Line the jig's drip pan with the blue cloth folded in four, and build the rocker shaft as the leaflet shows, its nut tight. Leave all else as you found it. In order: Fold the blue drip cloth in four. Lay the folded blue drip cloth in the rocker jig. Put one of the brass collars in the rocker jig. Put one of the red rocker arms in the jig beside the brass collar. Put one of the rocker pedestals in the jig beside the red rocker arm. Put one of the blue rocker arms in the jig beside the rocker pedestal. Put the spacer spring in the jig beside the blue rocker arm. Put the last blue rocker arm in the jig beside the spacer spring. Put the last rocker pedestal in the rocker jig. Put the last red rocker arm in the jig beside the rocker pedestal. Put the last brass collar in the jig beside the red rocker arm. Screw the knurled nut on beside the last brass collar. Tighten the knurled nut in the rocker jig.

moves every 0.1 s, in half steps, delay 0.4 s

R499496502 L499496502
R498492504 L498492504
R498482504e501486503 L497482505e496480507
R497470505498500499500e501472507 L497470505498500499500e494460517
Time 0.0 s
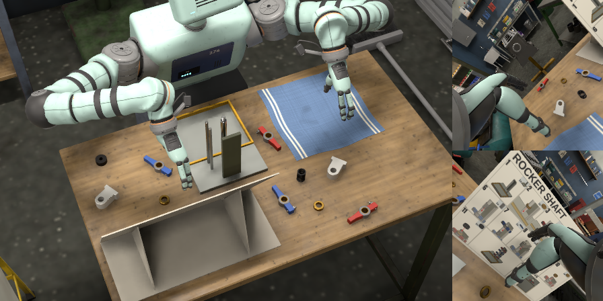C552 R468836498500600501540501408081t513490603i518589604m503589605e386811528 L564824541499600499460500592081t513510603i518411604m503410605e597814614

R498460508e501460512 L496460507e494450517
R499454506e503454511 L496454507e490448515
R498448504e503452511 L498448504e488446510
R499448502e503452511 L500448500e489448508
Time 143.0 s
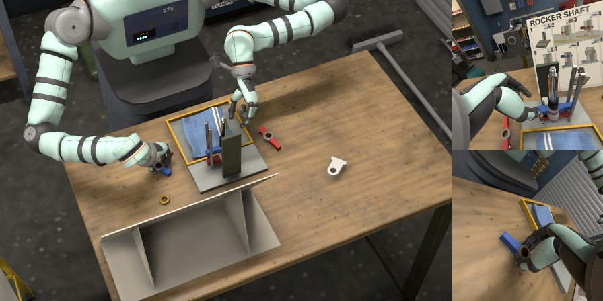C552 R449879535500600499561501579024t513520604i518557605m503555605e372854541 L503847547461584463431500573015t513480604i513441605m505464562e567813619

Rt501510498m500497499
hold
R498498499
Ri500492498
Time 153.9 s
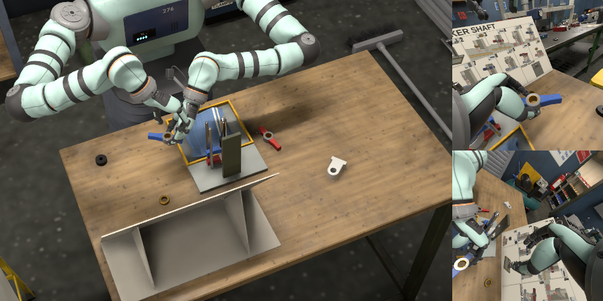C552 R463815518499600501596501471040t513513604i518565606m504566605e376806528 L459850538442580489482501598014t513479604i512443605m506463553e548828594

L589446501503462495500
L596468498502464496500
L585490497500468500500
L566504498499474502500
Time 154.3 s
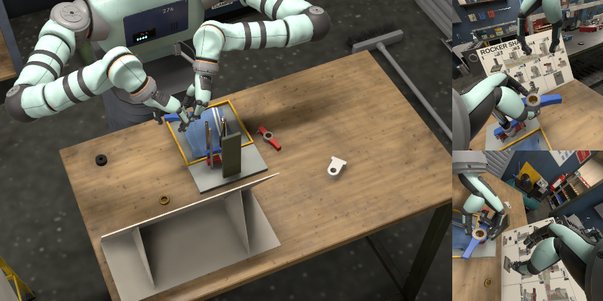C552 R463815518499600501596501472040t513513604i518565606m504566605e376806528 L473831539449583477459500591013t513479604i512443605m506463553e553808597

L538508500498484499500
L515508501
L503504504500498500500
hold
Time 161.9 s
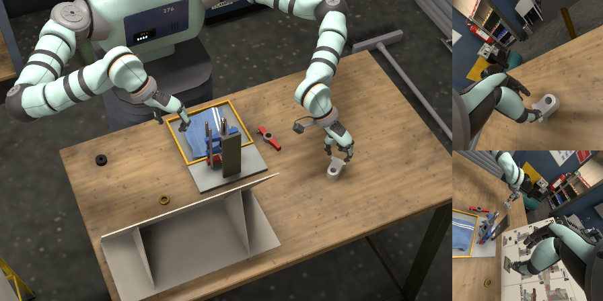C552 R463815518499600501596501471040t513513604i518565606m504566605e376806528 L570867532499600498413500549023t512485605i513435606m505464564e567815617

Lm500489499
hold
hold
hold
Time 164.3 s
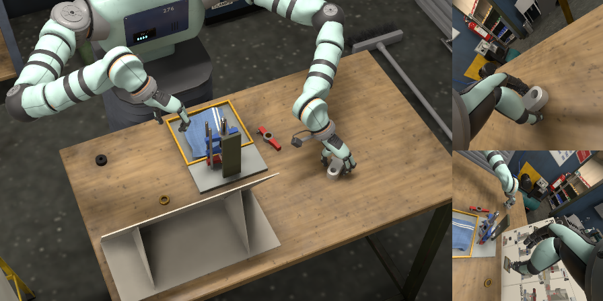C552 R463815518499600501596501471040t513513604i518565606m504566605e376806528 L569880532500600499412500547042t513489605i518434605m504433605e565820615

Li500506500m500505500
Lt500495500i500503500m500505500
Lt500498500m500501500
Lt501492499i500505499m500501499
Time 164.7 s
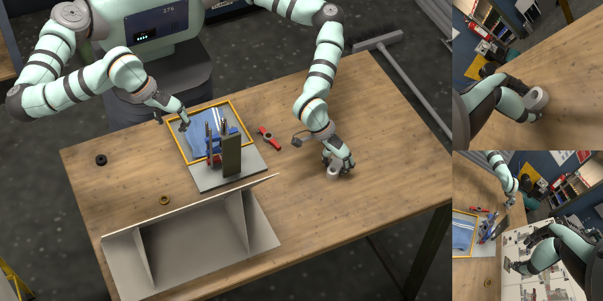C552 R463815518499600501596501471040t513513604i518565606m504566605e376806528 L569880532500600499412500547033t513485605i518440606m504439605e565820615

Lt501487497i500508497m500503498
Lt501485496i499510497m500504498
hold
Lt501485497i499511498m500506499
hold
L498494504i500511497
L496482503
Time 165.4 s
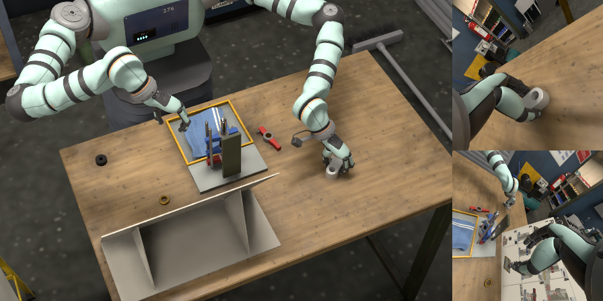C552 R463815518499600501596501471040t513513604i518565606m504566605e376806528 L569880532500600499412500547028t513482605i518443605m504441605e565820615

L497470501
L499468502
L498472504
L498482504
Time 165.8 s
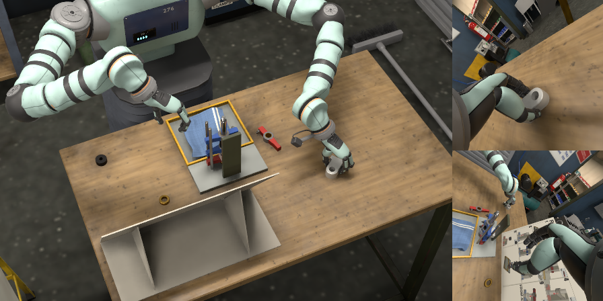C552 R463815518499600501596501472040t513513604i518565606m504566605e376806528 L569880532500600499412500547027t512483605i518444606m503442605e565820615

hold
hold
L500496500500514500500
L501496498500528500500
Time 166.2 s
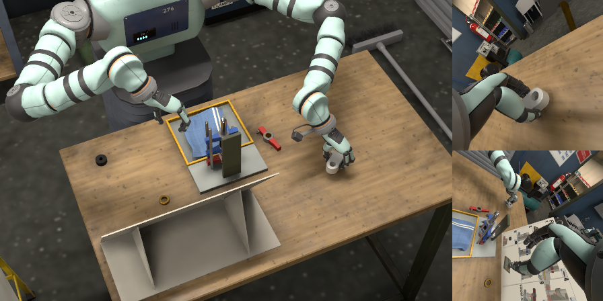C552 R463815518499600501596501471040t513513604i518565606m504566605e376806528 L569874532500600499412500547027t512483605i518444605m503442605e566818616

L503498499498538499500
L504500497500546500500
L504500497500548500500
L504504497499544502500
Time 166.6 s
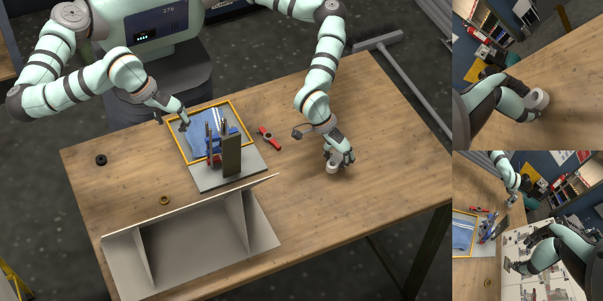C552 R463815518499600501596501472040t513513604i518565606m504566605e376806528 L569874531500600499416500554027t512483605i518444605m503442605e566817617

L504510497499534502500
L504516497498524499500
L500520500498512499500
L498520504499504502500
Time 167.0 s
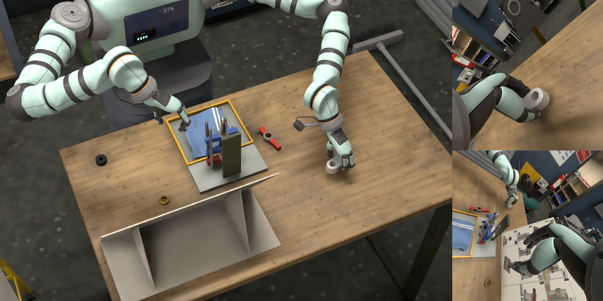C552 R463814518499600501596501471040t513513604i518565606m504566605e376806528 L570875530500600499438500578027t512483605i518444605m503442605e568818622

L498512504
hold
hold
hold
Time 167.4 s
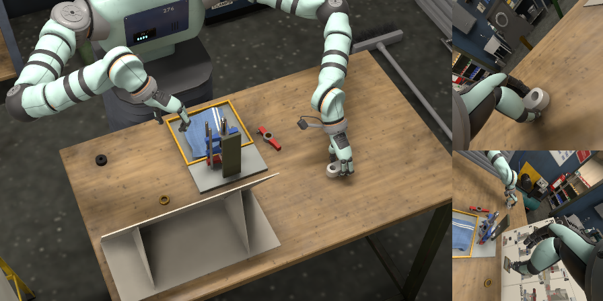C552 R463815518499600501596502471040t513513604i518565606m504566605e376806528 L571879530499600499451500587027t512483605i518444605m503443605e569821624

Lt501488498i500507499m500503499
Lt500496500i500502500m500501500
Lt500501500i500499500m500499500
Lt500501500i500499500m500499500
Lt500502500i500498500m500498500
Lt500502500i500498500m500497500
Lt500505500i500493500m500493500
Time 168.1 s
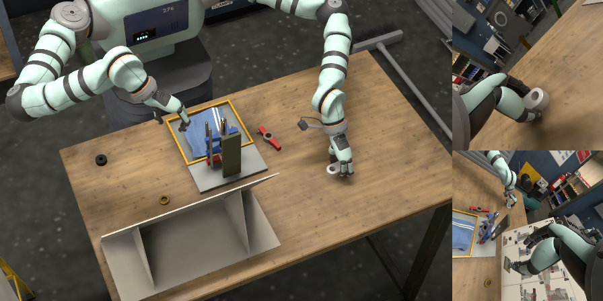C552 R463815518499600501596501471040t513513604i518565606m504566605e376806528 L571880530499600499451500587028t512484605i518443606m503442606e569821624

Lt500505500i500492500m500493500
Lt501502500
hold
hold
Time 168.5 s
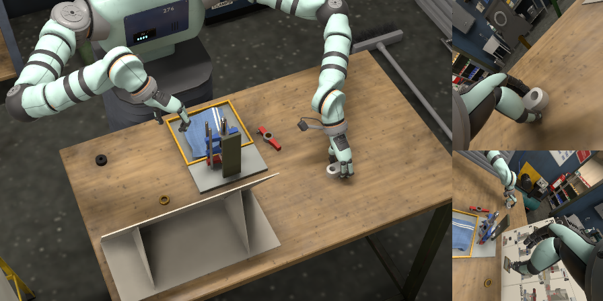C552 R463815518499600501596502472040t513513604i518565606m504566605e376806528 L571881530499600499451500587033t512486605i518441606m503439606e569822624

hold
R499502502497498501500 L497494501
R504528497490490502500 L497480501
R512558490480480503500 L497464501501500498500
R515578485473474504500e513572498 L495452502504500493500
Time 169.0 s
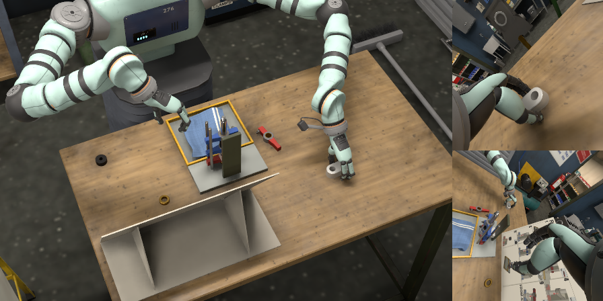C552 R463815518499600501596501471040t513513604i518565606m504566605e376806528 L571881530499600499451500587043t513489605i518433606m503433606e569822624

R511584483471472503500e511580501 L490450502507502486500
R507568486476476503500 L480460499512502472500e490476468
R505544491483484502500 L471476496518502460500
R501522498491492500500 L461492498524502449500
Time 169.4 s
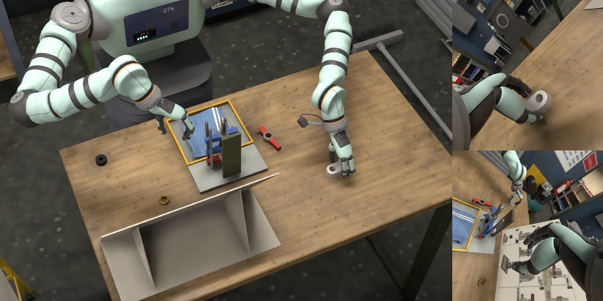C552 R465824516497599490598501482040t513513604i518565606m504566605e376811528 L571876530500600499451500587043t513489605i518433606m503433606e569820624

L458506498526502446500
R499498502 L463510497524502445500
L471512496522502448500
L479510496518500462500
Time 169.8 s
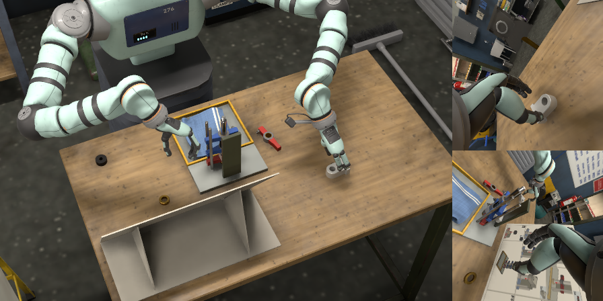C552 R467837513498597475600502497040t513513604i518565606m504566605e378824528 L567869530524597510452502588043t513489605i518433606m503433606e567815619

L485506499511500474500
L493502501506500485500
hold
hold
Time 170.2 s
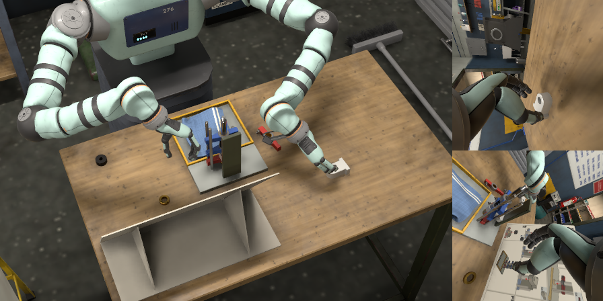C552 R467838513498597474600501497040t513513604i518565606m504566605e378825528 L561871529558578525455505589043t513489605i518433606m503433606e559817605

hold
hold
L498498504
L500500504
hold
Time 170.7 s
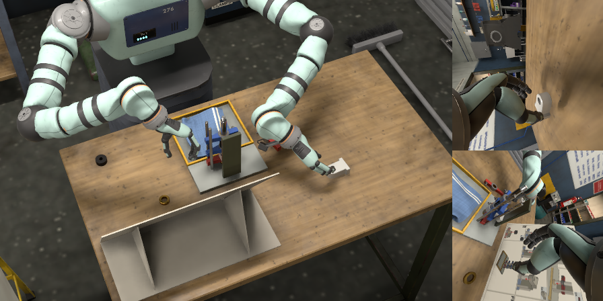C552 R467838513498597474600501497040t513513604i518565606m504566605e378825528 L560872529565571527455506589043t513489605i518433606m503433606e556819601

hold
L499496502
hold
L504502505502502501500t500504500i500495500m500495500
L516514513501504503500t500510500i500489500m500489500
L527522518t500511500i500489500m500489500
L529524517500502500500
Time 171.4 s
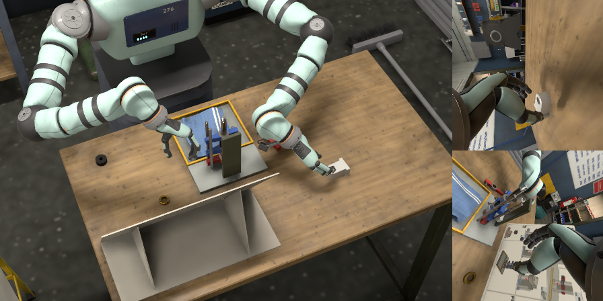C552 R467838513498597474600501497040t513513604i518565606m504566605e378825528 L560872529565571528455506589043t513489605i518433606m503433606e556819601

L524524515500502500500e506504510
L517518511
L510510507
hold
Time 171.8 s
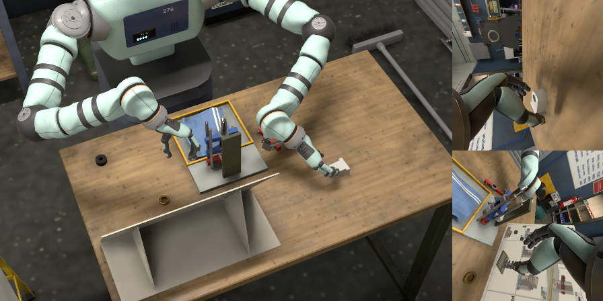C552 R467838513498597474600501497040t513513604i518565606m504566605e378825528 L564876531564572527457505590059t513496605i518424606m503424606e558820604

hold
hold
hold
hold
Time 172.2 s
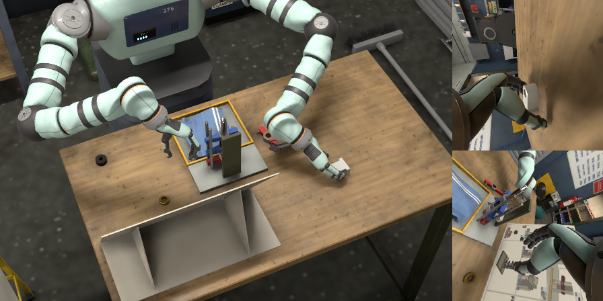C552 R468838513498597474600501497040t513513604i518565606m504566605e377825528 L568880533564572526458505591066t513500605i518422606m503422606e559821606

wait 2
Lt501493500i500505500m500507499
Lt501487501
L499496502t500488501m500507500
Lt500487500i500504500m500505500
Lt501487500m500503501
Lt502487499m500501500
Lt502488499i500502500
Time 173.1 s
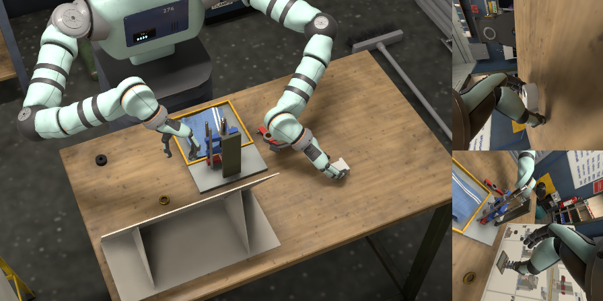C552 R468838513498597474600501497040t513513604i518565606m504566605e378825528 L568880533564572526458505591054t514493605i518426606m503427605e559821606

Lt502488498
Lt502488498
Lt502488497
Lt500488497i500500499m500501500
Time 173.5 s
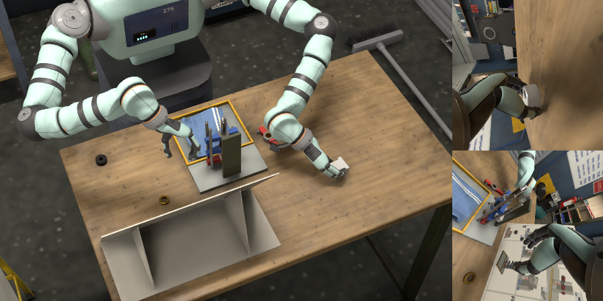C552 R468838513498597474600501497040t513513604i518565606m504566605e377825528 L568880533564572526458505591036t515478605i518429606m503430605e559821606

Lt499488497m500503500
L499494502t498489497m501505500
L499484502t499489496i499506500m501507499
L499472502t499488496i499507500
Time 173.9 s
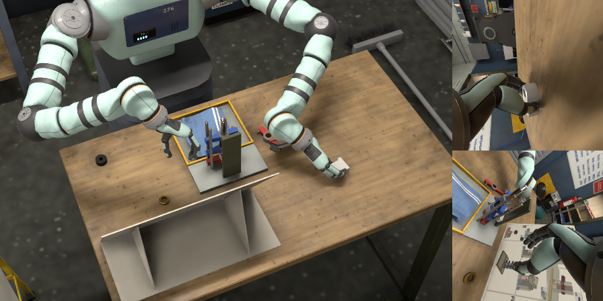C552 R468838513498597474600501497040t513513604i518565606m504566605e377825528 L568880533564572526458505591028t516469604i518428606m503428605e559821606

L497468501
L497472501
L499484502
hold
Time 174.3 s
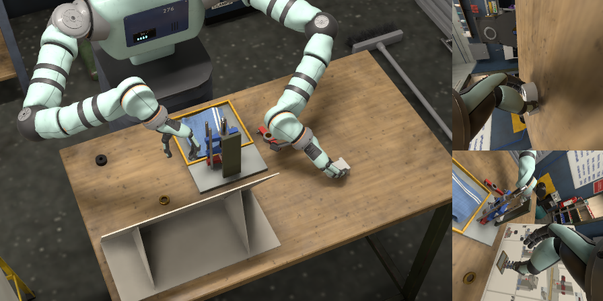C552 R468838513498597474600501497040t513513604i518565606m504566605e378825528 L568879533564572526458505591027t516467604i518427605m504427606e560821606

hold
L482478500500514500500
L462458499500528500500
L448440500500538500500
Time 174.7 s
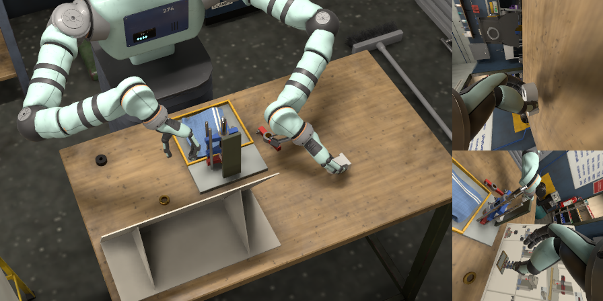C552 R467838513498597474600501497040t513513604i518565606m504566605e377825528 L568875533564572526458505591027t515467605i517427605m504428605e560818607

L436430501502546501500
L434428502502548501500
L434428502502548501500e512456524
L433426499499550502500e509458522
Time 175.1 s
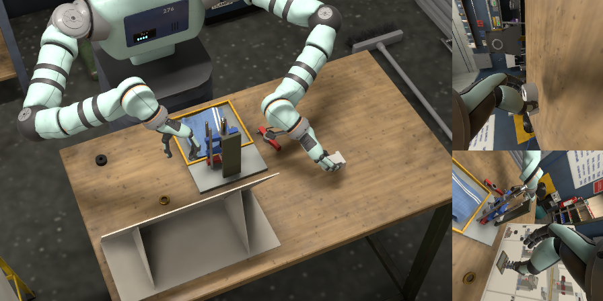C552 R468838513498597474600501497040t513513604i518565606m504566605e377825528 L563869532567572517471505596027t515467605i517427605m504428605e562816608

L432426501500550500500e508462524
L432428505500550500500e504462522
L432432510500550500500e505464525
L430438513500550500500e504474522
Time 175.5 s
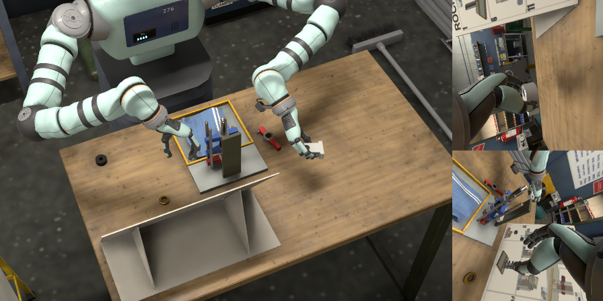C552 R468838513498597474600501497040t513513604i518565606m504566605e378825528 L548854531569572492508504600027t515467605i517427605m504428605e565807614

L427442514500550500500
L428450512499550502500
L430454513499550502500
L426464516499550502500
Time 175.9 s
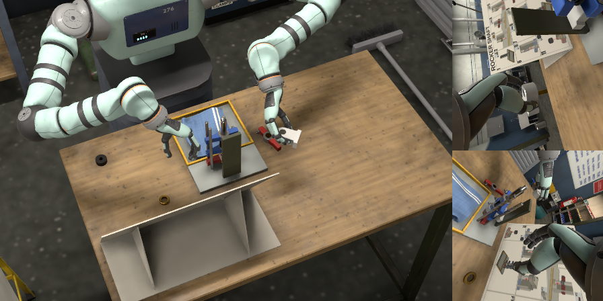C552 R467838513498597474600501497040t513513604i518565606m504566605e378825528 L533839532561572467544504590027t515467605i517427605m504428605e567799620

L422472516499550502500
L423482514499546502500
L432492510499540502500
L452502506499530502500
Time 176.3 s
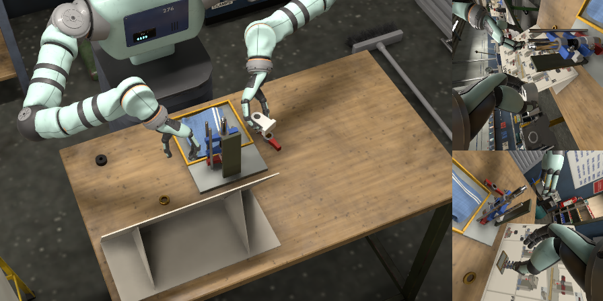C552 R468838513498597474600501497040t513513604i518565606m504566605e378825528 L517829534545572446574504567027t515467605i517427605m504428605e567794624

L470506505499518502500
L487504504499508502500
hold
hold
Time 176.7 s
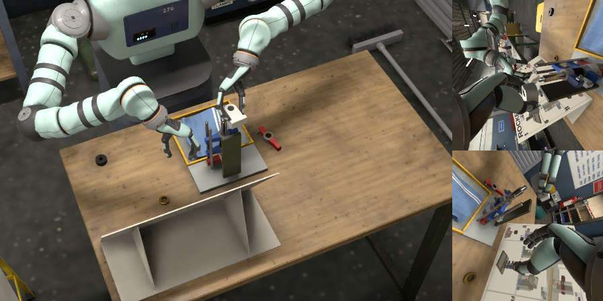C552 R467838513498597474600501497040t513513604i518565606m504566605e378825528 L501827536525571435591505540027t515467605i517427605m504428605e566793622

hold
L494500503494506495500
L488504505489512487500
L491514504491508491500
L496522503
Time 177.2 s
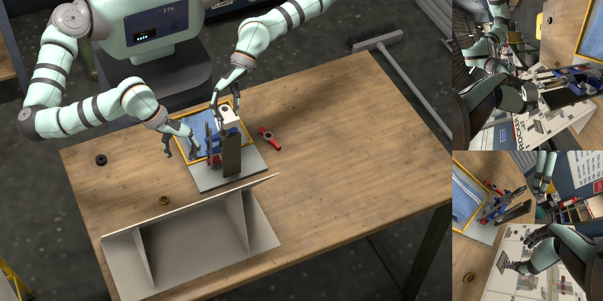C552 R468838513498597474600501497040t513513604i518565606m504566605e378825528 L499828537521571433594505535027t515467605i517427605m504428605e566794621

L498522504498492499500
L498516504498488499500
L497506501498506499500
L497504501496522498500
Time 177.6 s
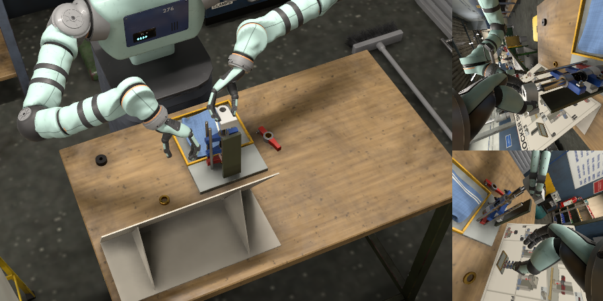C552 R467838513498597474600501497040t513513604i518565606m504566605e378825528 L497830537521566428595502530027t515467605i517427605m504428605e566796621

L498504504495508497500
L498504504495488497500
L496506503496494498500
L497510501496508498500
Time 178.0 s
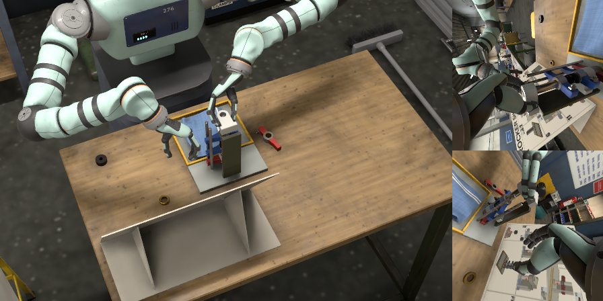C552 R468838513498597474600501497040t513513604i518565606m504566605e378825528 L497834537523565428595502531027t514467605i517427605m504428605e567799620

L498516504496504498500
L497522505496496500500i501503501m499503500
L496534503i502505501m499504500e501528494
L496542503t505488496
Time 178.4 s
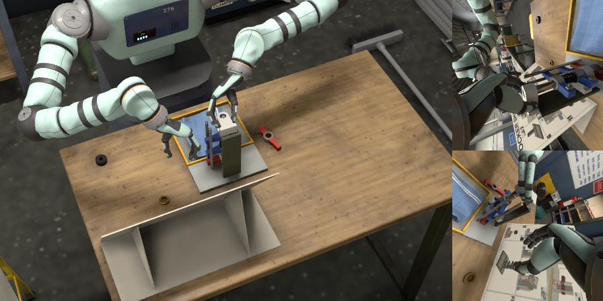C552 R468838513498597474600501497040t513513604i518565606m504566605e378825528 L497836537523562425595501530027t514468605i517428605m504428605e567802620

L496534503t502491497
L498524504t500496498i500500499
L496510503t499497499i499498500
L496500503
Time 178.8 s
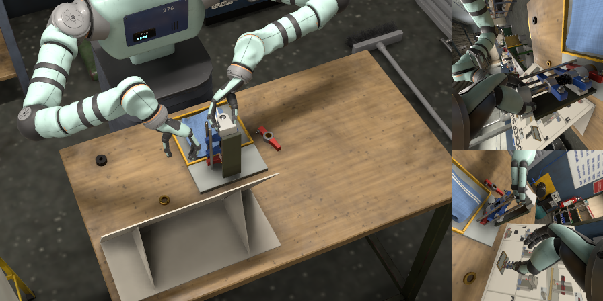C552 R468838513498597474600501497040t513513604i518565606m504566605e378825528 L497841537523560423596501529024t513465604i518430606m503427606e568806620

Li499498500m500499500
Lt500495498
Lt499510504i500494500m500494500
Lt500510503m500493500
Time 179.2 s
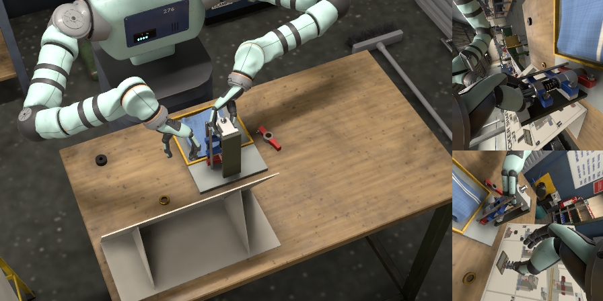C552 R468838513498597474600501497040t513513604i518565606m504566605e378825528 L497847537522560423596502529012t514456601i519432605m503432605e568810620

Lt501511503m500493501
Lt500508501m500493500
Lt499508501m500493500
Lt498508501m500495499
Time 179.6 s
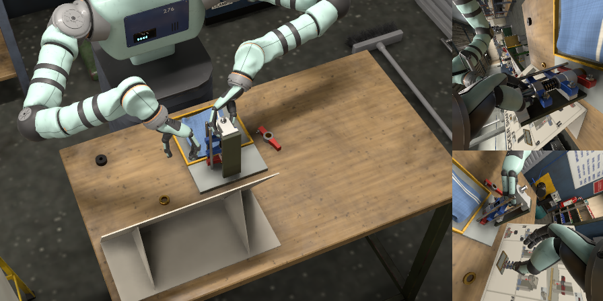C552 R468838513498597474600501497040t513513604i518565606m504566605e378825528 L497847537522560423596501529014t514457601i518429606m503431606e568810620

Lt498509501m500497499
Lt498509500m500497498
Lt498508500
Lt498508500m500497498
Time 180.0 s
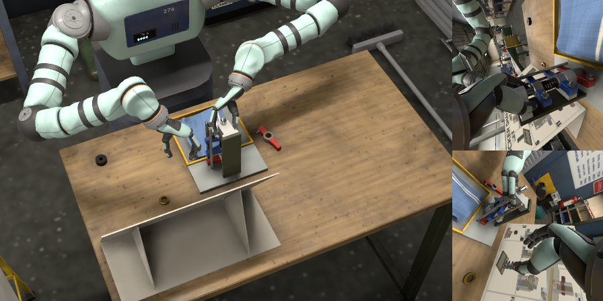C552 R468838513498597474600501497040t513513604i518565606m504566605e378825528 L497847537522560424596502529031t514469604i518425606m503427606e568810620

Lt499505500
Lm500496499
Lm500494499
L491492504m500494500
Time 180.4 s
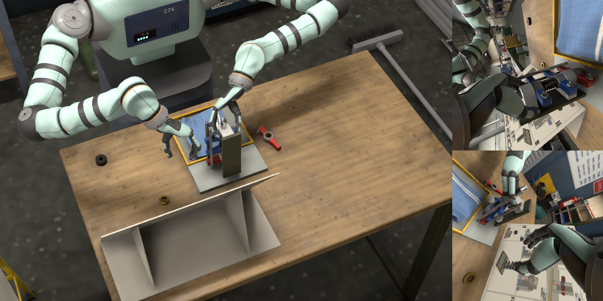C552 R468838513498597474600501497040t513513604i518565606m504566605e378825528 L498847537522560424596502529040t511479605i518425606m503427606e568810620

L491484504m500493500
L493472505m500493500
L492462512
L491456518
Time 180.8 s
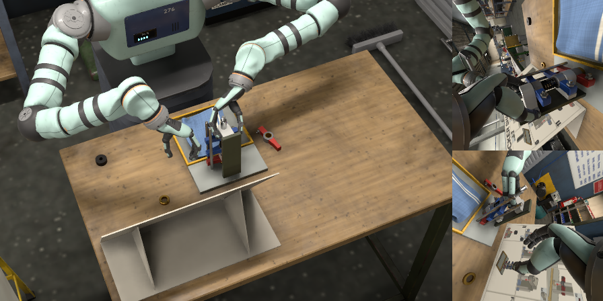C552 R468838513498597474600501497040t513513604i518565606m504566605e378825528 L498847537522560424596502529045t510484605i518425606m503427605e568810620

L491456531
L493460548503498499500t500499500m499498500
L496470559510496503500
L503484560517494507500t500498500
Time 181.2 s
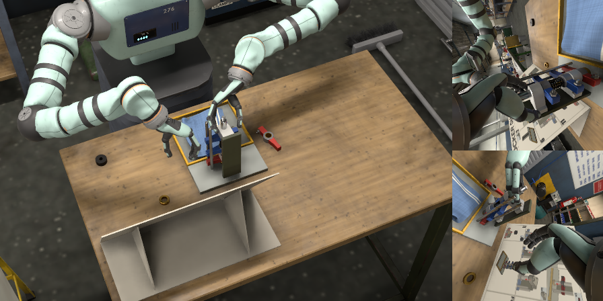C552 R468838513498597474600501497040t513513604i518565606m504566605e378825528 L497842539522560423596501529048t510484605i518424606m503421606e568807621

L518504552530490511500
L537522542544486516500
L553540528549482519500
L565552518552482522500
